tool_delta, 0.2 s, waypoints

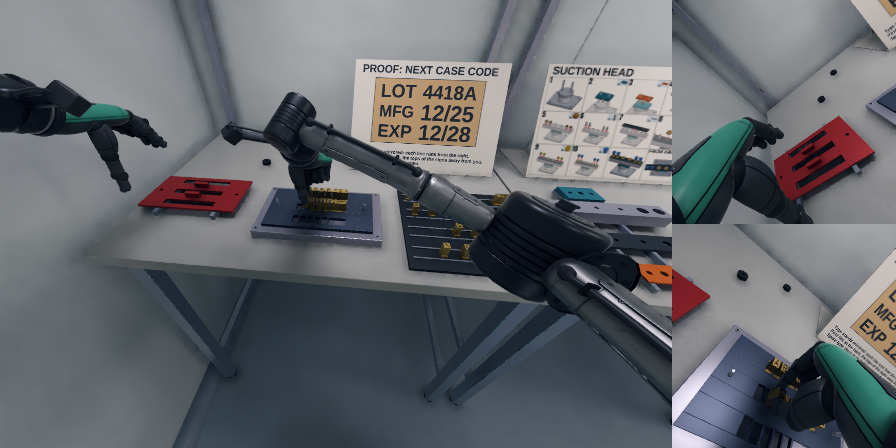R -64 321 452, 0 100 0, 13 0 99, 2, tips 16 34 124, 17 58 125, 7 45 63, -10 43 56, -22 42 51. L -356 222 415, 3 97 24, -10 24 -97, 96, tips 15 12 123, 21 -106 124, 4 -106 125, -13 -107 122, -28 -104 102. Base. Camera 372, 1 67 74, 100 -1 0

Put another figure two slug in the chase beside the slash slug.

R500499506500500500498t502514495i502487495m500500500r500499500l500500500 B500500500
